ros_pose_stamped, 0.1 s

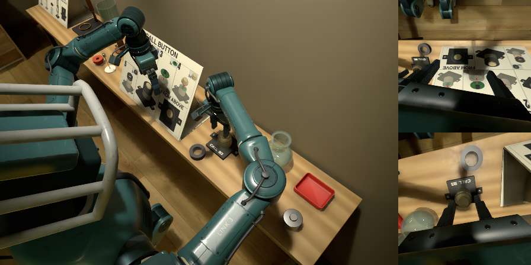R 484 73 100, -1 0 -100, -9 100 1, 44. L 386 309 234, 0 0 -100, 18 98 0, 110. Base. Camera 130 -321 817, 33 49 -81, 76 -64 -8
right_pose: {position: {x: 0.4843, y: 0.0735, z: 0.1002}, orientation: {x: 0.045, y: -0.999, z: -0.002, w: 0.003}}
right_gripper: {position: 0.0439}
left_pose: {position: {x: 0.3862, y: 0.3086, z: 0.2338}, orientation: {x: 0.089, y: 0.996, z: 0.000, w: 0.001}}
left_gripper: {position: 0.1100}
base: {forward: 0.0000, left: 0.0000, turn_left: 0.000}

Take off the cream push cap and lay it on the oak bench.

right_pose: {position: {x: 0.5005, y: 0.0670, z: 0.0892}, orientation: {x: 0.031, y: -1.000, z: -0.002, w: -0.001}}
left_pose: {position: {x: 0.3862, y: 0.3087, z: 0.2338}, orientation: {x: 0.088, y: 0.996, z: 0.000, w: 0.001}}
base: {forward: 0.0000, left: 0.0001, turn_left: 0.000}
